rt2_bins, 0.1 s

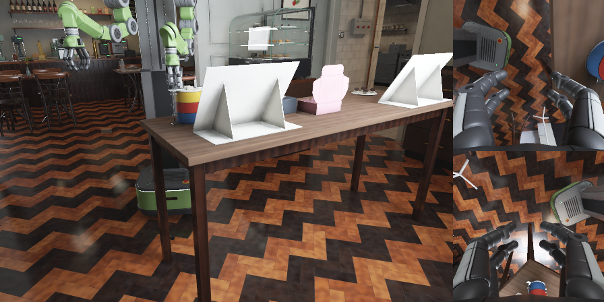R 451 -336 1060, 1 1 -100, -89 46 -1, 38, tips 18 -27 147, 18 27 146, -18 27 146, -18 -27 146. L 438 125 965, 0 1 -100, 97 26 0, 70, tips 18 43 147, 18 -43 146, -18 -43 147, -18 42 146. Base. Camera 2024 284 1160, -94 7 -34, 8 100 -2

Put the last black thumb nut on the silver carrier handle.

0 128 128 128 128 128 128 178 128 128 128 128 128 128 128 128 128 128 128 128 128 128 128 128 128 128 113 128 128 128 128 128 128 128 128 128 128 128 128 119 126 120
